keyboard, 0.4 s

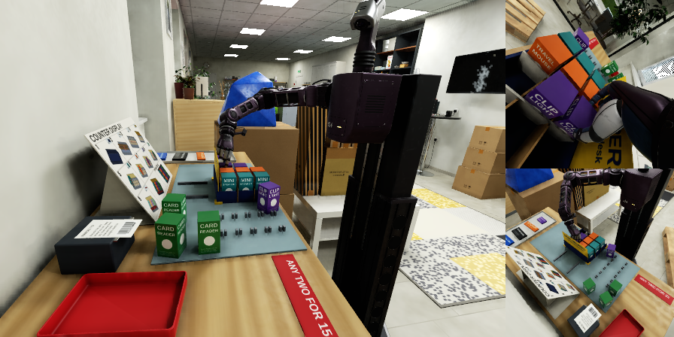R -99 282 929, -19 98 -7, 19 -3 -98, 31, tips 14 9 105, 13 67 106, 5 38 53, -9 36 47, -18 35 42. Base. Camera 386, 1 30 95, 100 -4 0

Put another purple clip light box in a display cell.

> f1 x15
